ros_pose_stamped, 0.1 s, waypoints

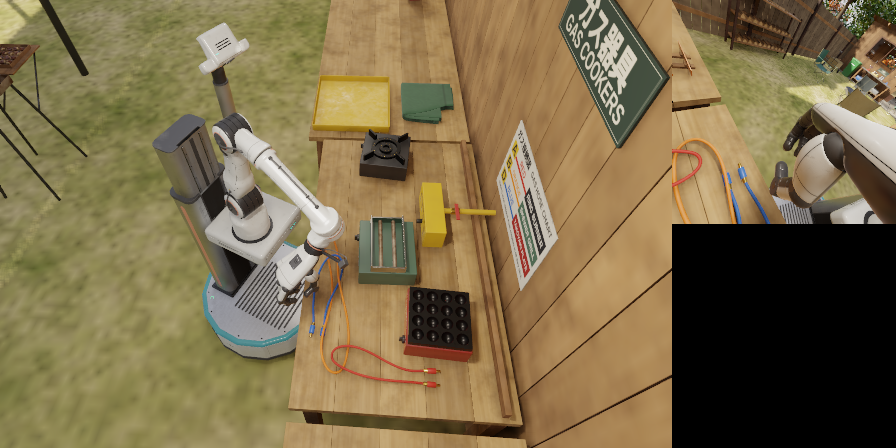R 464 -250 990, 8 -7 -99, -53 -85 2, 11, tips 24 43 155, 25 89 157, 9 62 106, -14 57 94, -31 55 85. Base. Camera 888 -733 2212, -30 52 -80, 88 48 -2
pose: {position: {x: 0.4640, y: -0.2501, z: 0.9897}, orientation: {x: 0.960, y: -0.276, z: 0.048, w: 0.023}}
gripper: {position: 0.0107}
thumb: {thumb_x: 0.0244, thumb_y: 0.0435, thumb_z: 0.1549}
index: {index_x: 0.0247, index_y: 0.0894, index_z: 0.1569}
middle: {middle_x: 0.0090, middle_y: 0.0616, middle_z: 0.1057}
ring: {ring_x: -0.0137, ring_y: 0.0566, ring_z: 0.0940}
little: {little_x: -0.0305, little_y: 0.0554, little_z: 0.0849}
base: {forward: 0.0000, left: 0.0000, turn_left: 0.000}

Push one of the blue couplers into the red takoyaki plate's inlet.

pose: {position: {x: 0.4747, y: -0.2392, z: 0.9453}, orientation: {x: 0.908, y: -0.401, z: 0.098, w: 0.065}}
gripper: {position: 0.0110}
thumb: {thumb_x: 0.0243, thumb_y: 0.0429, thumb_z: 0.1544}
index: {index_x: 0.0249, index_y: 0.0883, index_z: 0.1563}
middle: {middle_x: 0.0091, middle_y: 0.0619, middle_z: 0.1059}
ring: {ring_x: -0.0138, ring_y: 0.0571, ring_z: 0.0934}
little: {little_x: -0.0299, little_y: 0.0557, little_z: 0.0845}
